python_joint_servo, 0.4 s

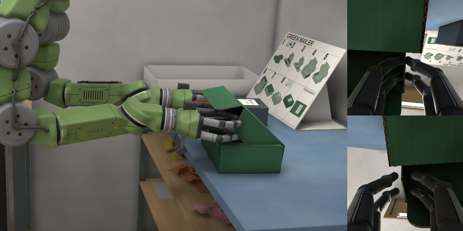R joints -24 -34 21 105 -66 -32 -4, 521 -119 120, 100 -3 -9, 4 100 4, 24, tips 18 -20 147, 18 20 146, -18 19 146, -18 -20 147. L joints -26 -15 -7 119 103 34 151, 539 101 121, 100 2 -9, -2 100 -3, 0, tips 19 5 145, 18 -7 146, -18 -7 146, -18 5 146. Torso joints 743. Base. Camera 162 -1470 531, 15 95 -27, 99 -14 5
right.servo_j([-0.427, -0.596, 0.370, 1.836, -1.153, -0.555, -0.077])
right.gripper.move(0.024)
right.move_thumb(0.018, -0.020, 0.147)
right.move_index(0.018, 0.020, 0.146)
right.move_middle(-0.018, 0.019, 0.146)
right.move_ring(-0.018, -0.020, 0.147)
left.servo_j([-0.453, -0.264, -0.131, 2.073, 1.804, 0.591, 2.636])
left.gripper.move(0.000)
left.move_thumb(0.019, 0.005, 0.145)
left.move_index(0.018, -0.007, 0.146)
left.move_middle(-0.018, -0.007, 0.146)
left.move_ring(-0.018, 0.005, 0.146)
torso.move(0.743)
base.move(0.000, 0.000, 0.000)

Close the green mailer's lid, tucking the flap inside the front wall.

right.servo_j([-0.363, -0.789, 0.561, 1.908, -0.769, -0.690, -0.465])
right.move_index(0.018, 0.019, 0.146)
right.move_ring(-0.018, -0.021, 0.146)
left.servo_j([-0.451, -0.263, -0.131, 2.070, 1.804, 0.589, 2.641])
left.move_thumb(0.019, -0.023, 0.126)
left.move_index(0.018, 0.033, 0.115)
left.move_middle(-0.018, 0.033, 0.114)
left.move_ring(-0.018, -0.037, 0.113)
